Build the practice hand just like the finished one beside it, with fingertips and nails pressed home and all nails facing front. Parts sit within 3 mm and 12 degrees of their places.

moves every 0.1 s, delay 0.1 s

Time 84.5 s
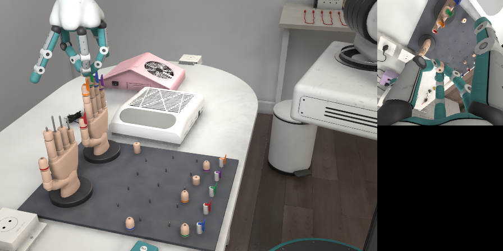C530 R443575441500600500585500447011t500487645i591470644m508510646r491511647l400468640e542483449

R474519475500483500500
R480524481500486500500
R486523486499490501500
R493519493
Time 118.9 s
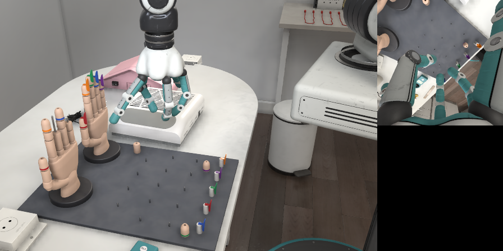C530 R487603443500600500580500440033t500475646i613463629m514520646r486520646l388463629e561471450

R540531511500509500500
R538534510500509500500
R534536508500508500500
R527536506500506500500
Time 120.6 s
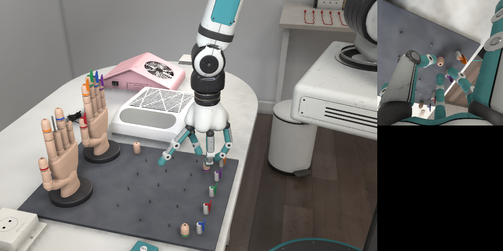C530 R510637449500600499567499426033t500475646i613463629m514520646r486520646l388463629e546480451

R501509501
R501504500t500504500m497496500r503497500
Rt500504500m497496500r503497500
Rt500504500m497496500r503497500
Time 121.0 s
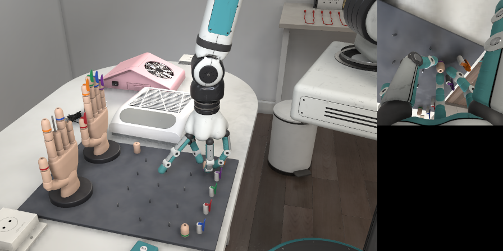C530 R510642449500600499567499426026t500479646i613463629m512517646r487517646l388463629e542483451

Rt500504500m497496500r502496500
Rt500504500m497496500r502496500
Rt500504500m497496500r502496500
Rt500499500m500500499r503496500
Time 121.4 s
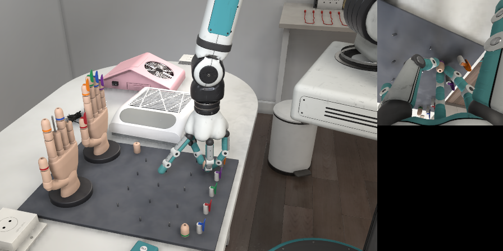C530 R510642449500600499567499426016t500484646i613463629m509513647r490513646l388463629e542483451

Rt500501500m498498499r501499500
Rt500511494i498501502m493490494r506492495l502501502
Rt500523486i494502505m487483488r511485488l505502505
Rt500522485m488483487r511485487l506502505
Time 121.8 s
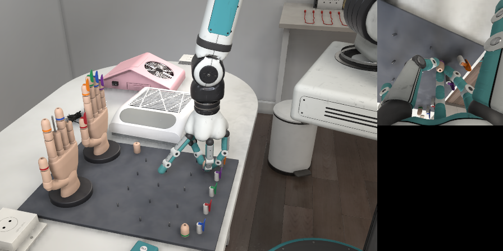C530 R510642449500600499567499426013t500485647i612463629m508512647r492511647l388464629e542483451

Rt500522485i494502505m489482487r511485488l506502505
R501495500i494502505r510485488l506502505
R501487500t500521486i494502505r510486489l506502505
R497475500500499500500i494502504l506502504
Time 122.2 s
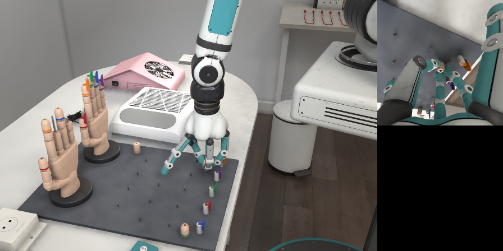C530 R510641449500600499567499426010t500486646i605466635m507511647r492510645l395466635e543482451

R490463498500497500500i494502504r510486490l506502504
R481456496500494500500i493502504m490481487l506502503
R475455495500491500500t500524484i493502504m489479485r511484488l506502504
R470456495500490500500t500526481i493502504m487477482r513482485l506502503
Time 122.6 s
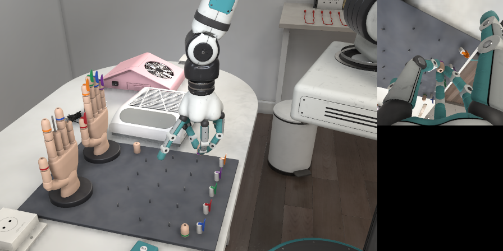C530 R505627448500600499571500429010t500486646i598468641m507511647r492510645l402468641e554475451

R467459495500491500500t500528478i494502503m486475480r514480483l505502503
R464461495500491500500l503501501
R463463494500490500500t500527481i497501501m487476482r513481485l503501501
R462464493500490500500t500521486i497501501m490479486r510485489l504501501
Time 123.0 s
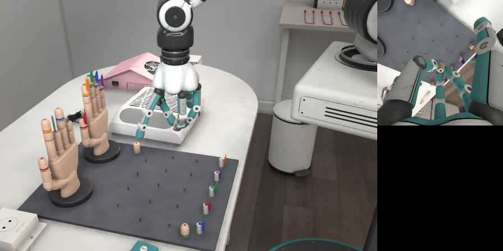C530 R490609445500600500580500440010t500487645i590471644m507511647r493510645l408471644e560471450

R462465493500491500500t500520487i498501501m491480487r509486490
R461466493500491500500l501500501
R458467493500490500500i501500500
R455470493500490500500
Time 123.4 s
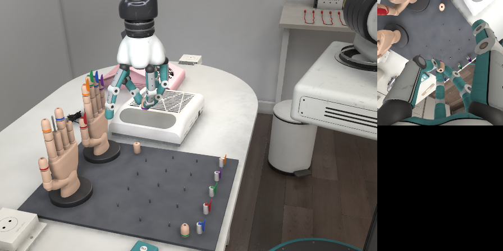C530 R473593443500600500588500453010t500486646i588471646m507511647r493510645l412471645e557473450

R454474492500491500500
R454479491500491500500t500523484m490478484r510484488
R453485491500491501500t500526481m488476482r512482486
R455494492500491501500t500523484i499500500m490477484r510485488
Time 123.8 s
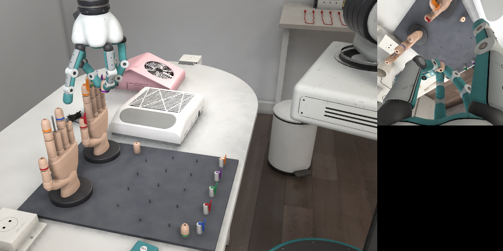C530 R452582439501600500594499466010t500486646i589471645m508511647r493510645l411471646e546480448

R462506494499492501500t500526481m488476481r511483486
R472516495499494501500t500528478m486474479r512481484
R484523496500496501500i501500500r512481485
R493524498
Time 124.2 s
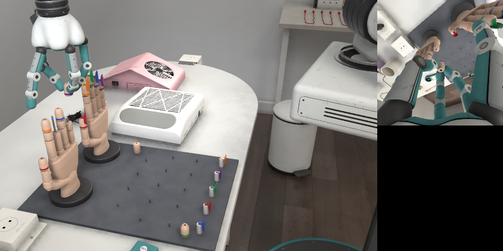C530 R435584436501600500597499478010t500487646i588471645m508511647r494510645l411471646e532493446

R498519500500499501500t500527481m488475481r511482487
R501511501t500521486i498500501m491478485r508486491l501500500
R502504500t500520487i499500500m491479486r507487491
R502500500
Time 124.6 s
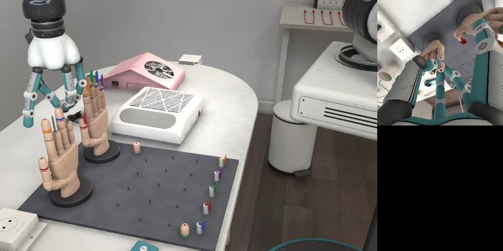C530 R432593436501600500598499480010t500486646i589471645m508511647r493510645l412471646e529498446

Rm491479486l499500499
hold
R502500501
R503503501
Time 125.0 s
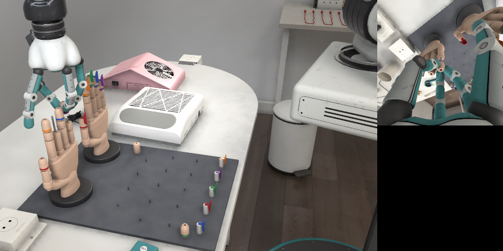C530 R432593436500600500598500480010t500486646i588471645m508511647r493510645l412471645e529498446

R503505501
R502506501
R502507501
R502507500
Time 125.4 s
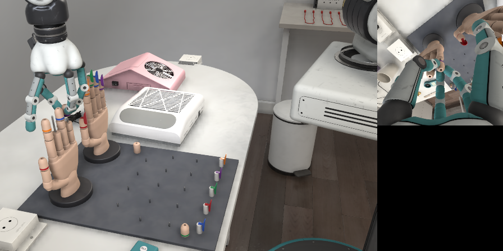C530 R433596436500600500598500480010t500486646i588471645m508511647r493510645l411471645e529498446

R502504500
Rt501523485i501500500m491478485r507487491
Rt501526482m489476482r508485489
Rt501528479m487474480r510483487
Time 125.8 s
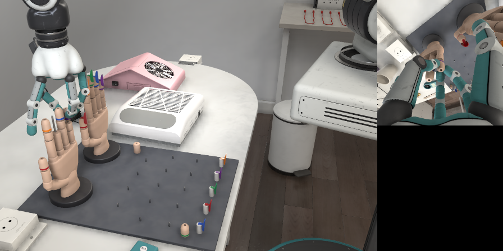C530 R433598436500600500598500480010t500486646i589471645m508511647r494509645l411471645e528499446

Rt501529477m487473478r510482486
R501502500502500500500t501529478
R501505498506500499500t501529478
R501507497508500498500
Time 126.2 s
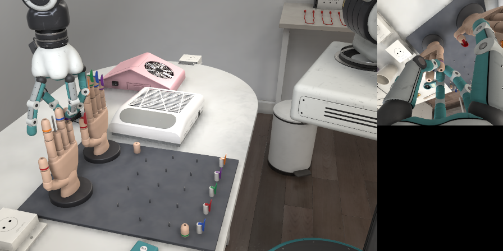C530 R433598436500600501598500480009t500487645i589471645m508511647r494509645l411471645e528499446

R501508498
R502509500
R502507501t501528478r508482487
hold
